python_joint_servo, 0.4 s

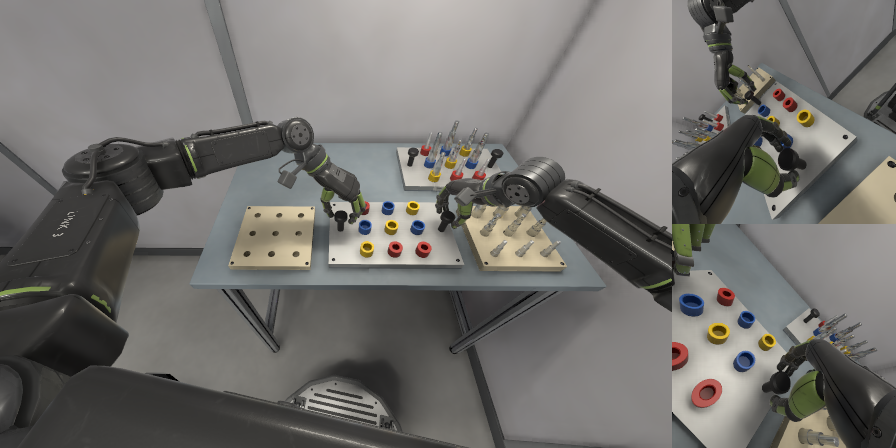R joints 65 49 -68 99 60 -61 24, 552 -191 81, 0 0 -100, 91 42 0, 37, tips 14 20 124, 24 73 126, 6 72 125, -10 42 57, -22 41 52. L joints 83 34 -91 81 115 -60 -55, 506 75 82, 0 0 -100, 5 100 0, 37, tips 16 -21 124, 25 -73 126, 6 -73 125, -10 -43 57, -22 -41 51. Torso joints 436. Base. Camera 99 14 550, 62 12 -77, 18 -98 0
right.servo_j([1.138, 0.851, -1.188, 1.724, 1.047, -1.064, 0.425])
right.gripper.move(0.037)
right.move_thumb(0.014, 0.020, 0.124)
right.move_index(0.024, 0.073, 0.126)
right.move_middle(0.006, 0.072, 0.125)
right.move_ring(-0.010, 0.042, 0.057)
right.move_little(-0.022, 0.041, 0.052)
left.servo_j([1.443, 0.592, -1.583, 1.411, 2.000, -1.051, -0.963])
left.gripper.move(0.037)
left.move_thumb(0.016, -0.021, 0.124)
left.move_index(0.025, -0.073, 0.126)
left.move_middle(0.006, -0.073, 0.125)
left.move_ring(-0.010, -0.043, 0.057)
left.move_little(-0.022, -0.041, 0.051)
torso.move(0.436)
base.move(0.000, 0.000, 0.000)

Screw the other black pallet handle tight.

right.servo_j([1.157, 0.807, -1.157, 1.475, 1.566, -1.062, -0.482])
right.gripper.move(0.038)
right.move_thumb(0.014, 0.021, 0.124)
right.move_ring(-0.010, 0.041, 0.064)
right.move_little(-0.021, 0.040, 0.056)
left.servo_j([1.571, 0.697, -1.798, 1.708, 1.565, -0.693, -0.036])
left.move_index(0.024, -0.073, 0.126)
left.move_ring(-0.010, -0.041, 0.064)
left.move_little(-0.022, -0.039, 0.056)
torso.move(0.440)
